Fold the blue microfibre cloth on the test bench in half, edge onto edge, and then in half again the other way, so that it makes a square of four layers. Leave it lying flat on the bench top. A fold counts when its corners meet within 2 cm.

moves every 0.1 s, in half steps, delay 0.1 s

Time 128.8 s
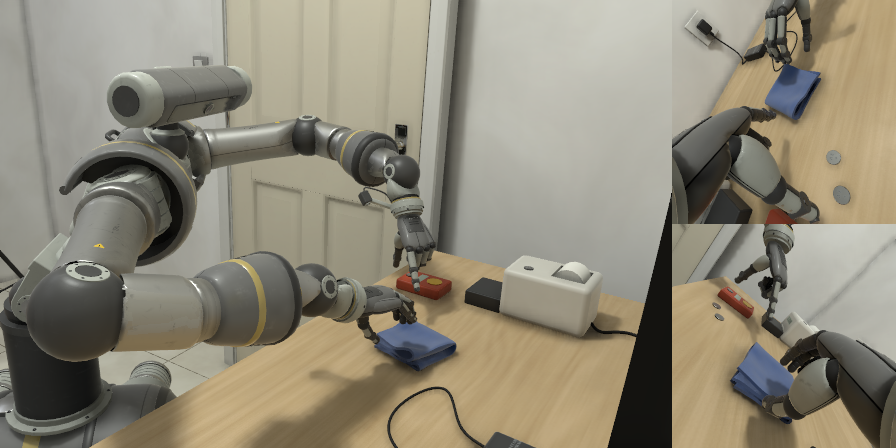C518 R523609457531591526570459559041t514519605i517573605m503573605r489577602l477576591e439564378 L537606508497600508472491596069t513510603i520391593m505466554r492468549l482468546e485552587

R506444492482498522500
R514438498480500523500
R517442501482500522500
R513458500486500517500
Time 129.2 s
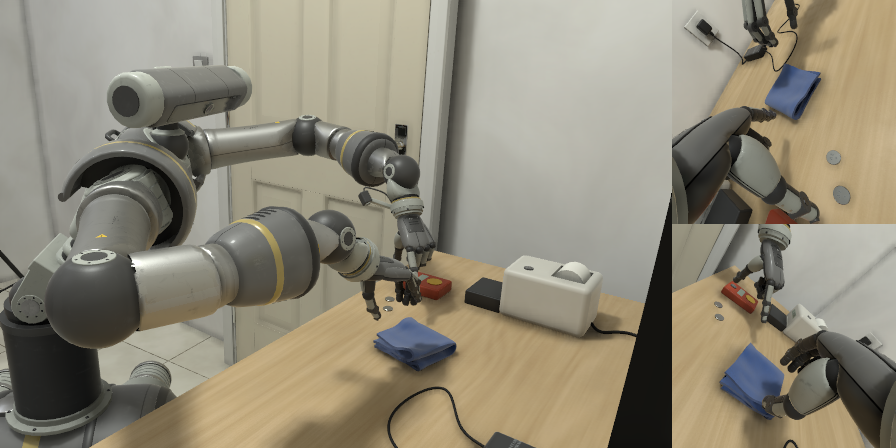C518 R523597456516598513574479564041t514519605i517573605m503573605r489577602l477576591e443561379 L537606507498600508472491596069t513510603i520391593m505466554r492468549l482468546e485552587

R506480500
R502496499
hold
hold
R493490498t498490499i500497500m500497500r500494500l499499500 L496476508t500493501i497525512m500493532r499497530l502504521
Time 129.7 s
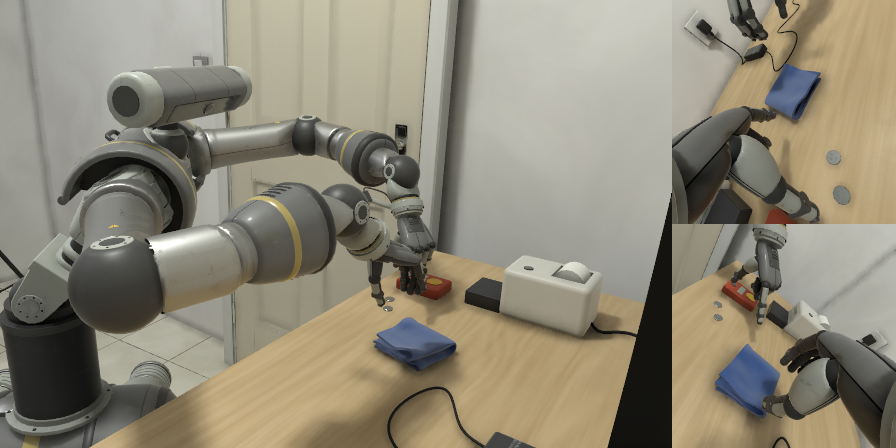C518 R525593456510599509575486564041t514519605i517573605m503573605r489577602l477576591e448558380 L537606508497600508472491596069t513510603i520391593m505466554r492468549l482468546e485552587

R488478495t498486499i501500500m500501500r500497500l500499500 L492454515t500497501i497523512m499453552r498465552l499487542e490470514
R486470496t499484500i500504501m500505500r500501500l500503499 L491444518t500501500i498516508m501449548r495446549l494453542
R488472495t500486500i500509500m500509500r500508500l500506498 L490446516i499502501m503454522r499448526l491443522
R490476495t500488500i500511500m500511500r500510500l500508497 L492448515t500503499i499498499m499480501r500468504l495456500
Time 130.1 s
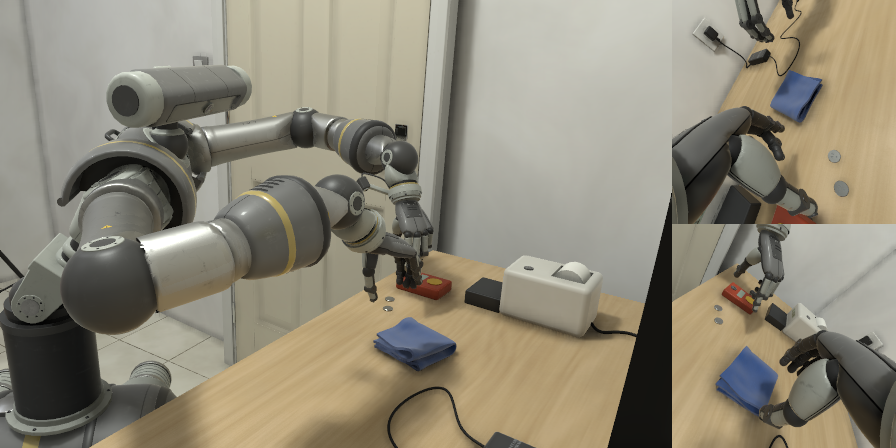C518 R522589455511599509575486564053t512507604i518573605m503574605r489574602l477574592e447558380 L536598510498600508472492596070t513507604i518413605m506436604r490444599l481458586e483547589

R488474495t500489499i500510500m500511500r500509500l500507497 L493448517m498489499r501486499l499481494
R486474496t500490499i500507500m500510500r500510500l500507496 L492450515l501493497
R491480497i500505499l499507496 L492460513r500497499l500497498e490474507
R496490499 L496476508e495482504
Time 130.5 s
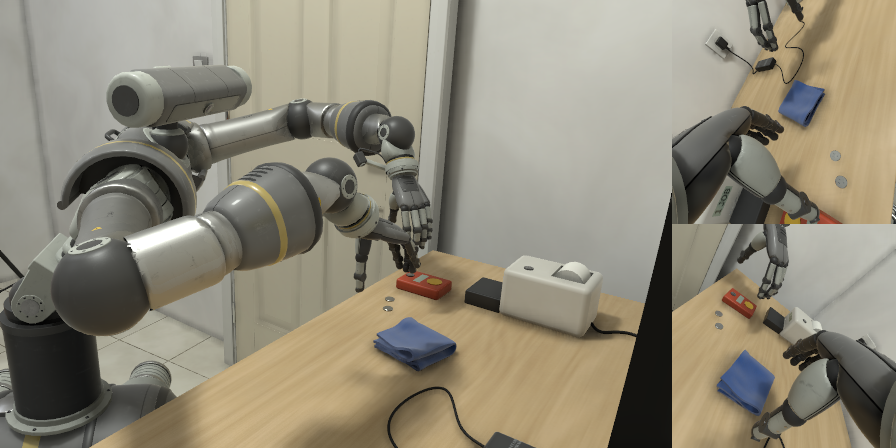C518 R520583454511599509575486564080t513493604i518586605m503587606r489586602l477583588e445558379 L534587513498600508472491596080t513510603i517411604m504412606r490411603l476413586e481543592

hold
hold
hold
hold
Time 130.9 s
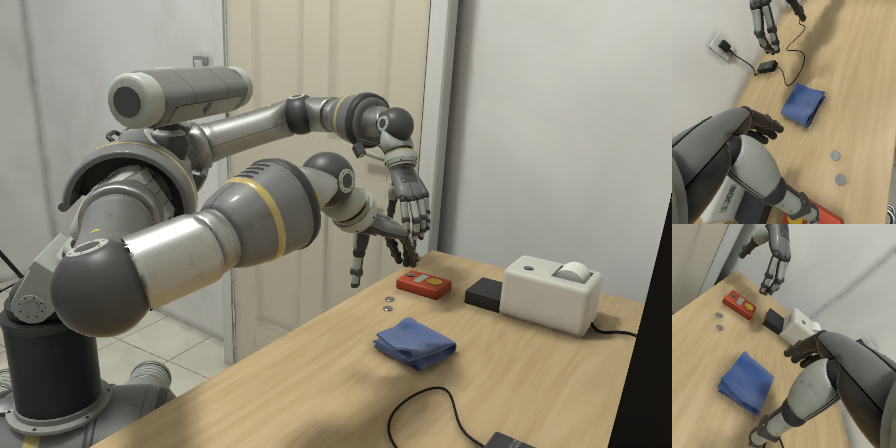C518 R519582454510599509575486564080t513490603i518588604m503590606r489590602l477585587e445558379 L534584514497600508472491596080t513510603i517411604m503411606r490410602l477415587e480541593

hold
hold
hold
hold
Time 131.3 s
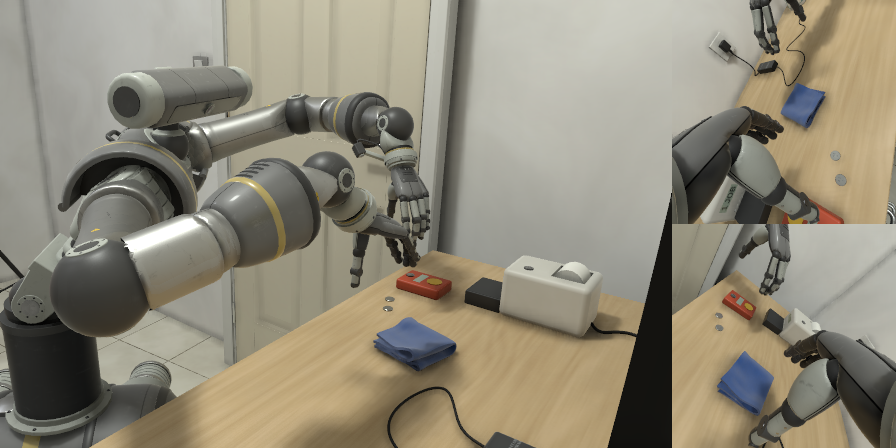C518 R519582454510599509575486564080t513489603i518588604m503590606r489590602l477586587e445558379 L534584514497600508472491596080t513510603i517411604m503411606r490410602l477415587e480540593

hold
hold
hold
hold
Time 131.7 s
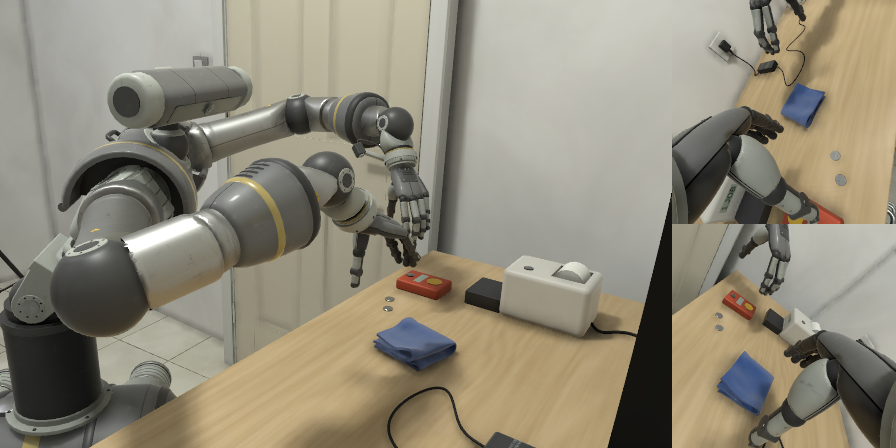C518 R519582454511599509575486564080t513489603i518588604m503590606r489590602l477586587e445558379 L533584514497600508472491596080t513510603i517411604m503411606r490410602l477414587e480540593

hold
hold
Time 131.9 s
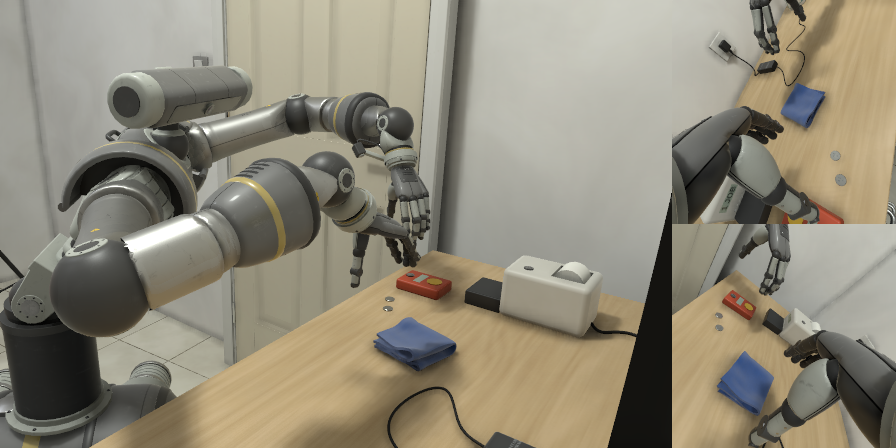C518 R519582454511599509575486564080t513489603i518588604m503590606r489590602l477586587e445558379 L533584514497600508472491596080t513510603i517411604m503411606r490410602l477414587e480540593

hold
hold
Ll500498499
hold
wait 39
done
